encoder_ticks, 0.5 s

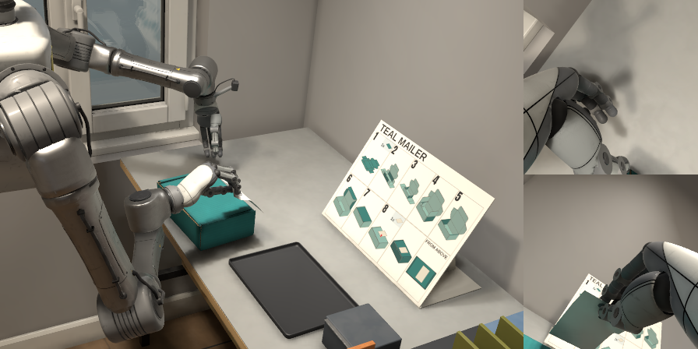R joints 17 14 -67 91 -81 -63 100, 542 61 911, 86 11 -50, 49 7 87, 0, tips 18 46 134, 25 57 135, 6 59 135, -11 53 130. L joints 33 56 -45 92 59 -75 107, 635 377 833, -7 -58 -81, -33 -75 57, 54, tips 13 -16 134, 25 -86 135, 7 -85 135, -12 -86 131. Torso joints 792. Base. Camera -51 -1256 1775, 40 77 -50, 91 -42 8
2239,2208,1280,3081,1126,1326,3189,0,18,46,134,25,57,135,6,59,135,-11,53,130,2427,2683,1539,3093,2718,1190,3268,54,13,-16,134,25,-86,135,7,-85,135,-12,-86,131,792,0,0,2048

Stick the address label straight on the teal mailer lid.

2255,2059,1254,2934,1092,1300,3198,0,15,63,127,22,46,130,6,53,132,-11,53,130,2427,2683,1539,3094,2718,1190,3269,54,12,-15,134,25,-85,135,7,-85,135,-12,-85,132,792,0,0,2048
